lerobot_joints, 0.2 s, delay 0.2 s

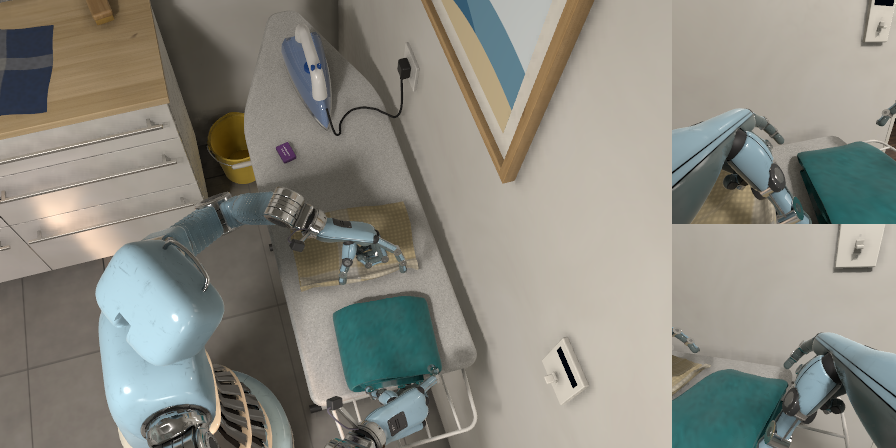R joints 24 77 -8 137 58 -49 78, 494 -131 982, -1 63 -78, 100 6 3, 73, tips 16 22 126, 16 155 127, 7 69 82, -9 63 72, -21 60 63. L joints 28 41 3 136 52 -81 56, 505 110 977, -1 -60 -80, -100 9 -5, 73, tips 16 -23 126, 16 -156 127, 7 -69 82, -9 -63 71, -21 -60 63. Torso joints 311. Camera 289 -427 2337, 11 44 -89, 97 -26 -1
{"right_j1.pos": 24.0, "right_j2.pos": 76.7, "right_j3.pos": -8.4, "right_j4.pos": 137.2, "right_j5.pos": 57.8, "right_j6.pos": -48.8, "right_j7.pos": 78.1, "right_grip.pos": 67, "right_thumb_x.pos": 16.3, "right_thumb_y.pos": 22.5, "right_thumb_z.pos": 126.4, "right_index_x.pos": 16.2, "right_index_y.pos": 155.1, "right_index_z.pos": 127.4, "right_middle_x.pos": 7.1, "right_middle_y.pos": 68.6, "right_middle_z.pos": 81.9, "right_ring_x.pos": -9.5, "right_ring_y.pos": 63.1, "right_ring_z.pos": 71.6, "right_little_x.pos": -20.8, "right_little_y.pos": 60.2, "right_little_z.pos": 63.0, "left_j1.pos": 27.8, "left_j2.pos": 40.8, "left_j3.pos": 3.5, "left_j4.pos": 136.2, "left_j5.pos": 51.8, "left_j6.pos": -80.6, "left_j7.pos": 55.8, "left_grip.pos": 68, "left_thumb_x.pos": 16.3, "left_thumb_y.pos": -22.9, "left_thumb_z.pos": 126.4, "left_index_x.pos": 16.4, "left_index_y.pos": -155.9, "left_index_z.pos": 127.0, "left_middle_x.pos": 6.6, "left_middle_y.pos": -69.2, "left_middle_z.pos": 82.1, "left_ring_x.pos": -9.0, "left_ring_y.pos": -63.2, "left_ring_z.pos": 71.3, "left_little_x.pos": -20.5, "left_little_y.pos": -60.4, "left_little_z.pos": 62.8, "t1.pos": 310.7}

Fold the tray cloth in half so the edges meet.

{"right_j1.pos": 21.9, "right_j2.pos": 75.1, "right_j3.pos": -8.1, "right_j4.pos": 137.2, "right_j5.pos": 53.8, "right_j6.pos": -50.8, "right_j7.pos": 82.2, "right_grip.pos": 67, "right_thumb_x.pos": 16.9, "right_thumb_y.pos": 22.8, "right_thumb_z.pos": 126.4, "right_index_x.pos": 15.8, "right_index_y.pos": 155.1, "right_index_z.pos": 127.1, "right_middle_x.pos": 7.5, "right_middle_y.pos": 69.2, "right_middle_z.pos": 81.8, "right_ring_x.pos": -9.5, "right_ring_y.pos": 63.2, "right_ring_z.pos": 71.3, "right_little_x.pos": -20.2, "right_little_y.pos": 60.0, "right_little_z.pos": 62.5, "left_j1.pos": 26.4, "left_j2.pos": 38.8, "left_j3.pos": 2.9, "left_j4.pos": 137.9, "left_j5.pos": 48.3, "left_j6.pos": -82.2, "left_j7.pos": 61.6, "left_grip.pos": 68, "left_thumb_x.pos": 16.2, "left_thumb_y.pos": -22.8, "left_thumb_z.pos": 125.6, "left_index_x.pos": 16.4, "left_index_y.pos": -155.7, "left_index_z.pos": 127.0, "left_middle_x.pos": 6.9, "left_middle_y.pos": -69.2, "left_middle_z.pos": 81.4, "left_ring_x.pos": -9.2, "left_ring_y.pos": -63.5, "left_ring_z.pos": 71.4, "left_little_x.pos": -19.9, "left_little_y.pos": -60.4, "left_little_z.pos": 62.7, "t1.pos": 310.8}
